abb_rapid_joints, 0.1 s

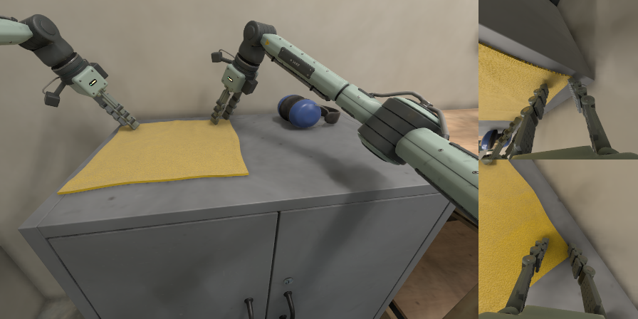R joints 89 17 -59 56 -103 84 -11, 774 -57 24, 36 36 -86, 71 -70 0, 43. L joints 117 33 -121 57 131 -63 150, 768 216 25, 36 -35 -86, 70 72 0, 44. Torso joints 235. Camera 156 -14 221, 86 -13 -49, -16 -99 0
T_ROB_R: MoveAbsJ [89.1,17.4,-59.0,55.6,-103.5,84.3,-10.7], vmax, fine, tool0;
T_ROB_R: g_MoveTo 42.8;
T_ROB_L: MoveAbsJ [117.2,32.9,-120.8,57.0,131.4,-63.5,150.3], vmax, fine, tool0;
T_ROB_L: g_MoveTo 44.1;
Set_torso [235.4];

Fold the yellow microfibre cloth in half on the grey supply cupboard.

T_ROB_R: MoveAbsJ [89.1,17.0,-59.1,54.8,-103.3,84.6,-11.5], vmax, fine, tool0;
T_ROB_R: g_MoveTo 34.1;
T_ROB_L: MoveAbsJ [116.9,32.7,-120.8,56.8,131.5,-63.7,150.3], vmax, fine, tool0;
T_ROB_L: g_MoveTo 33.3;
Set_torso [234.5];
